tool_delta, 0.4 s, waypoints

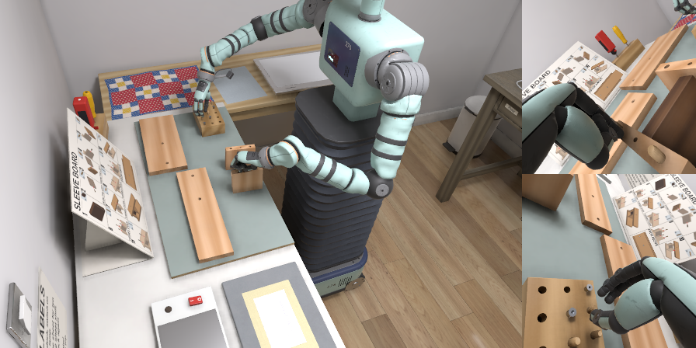R -171 912 1239, 0 100 0, -42 0 -91, 17, tips 13 24 104, 20 54 106, 6 55 105. L -27 895 916, -33 93 14, 93 34 -12, 0, tips 17 -37 67, 16 -33 101, 5 -37 63. Base. Camera 1867, 3 70 71, 100 -5 0

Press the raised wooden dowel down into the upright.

R498502501500500501501i500500500m500500500 L499500508498500499500t501500501i501502499m500500500 B500500500
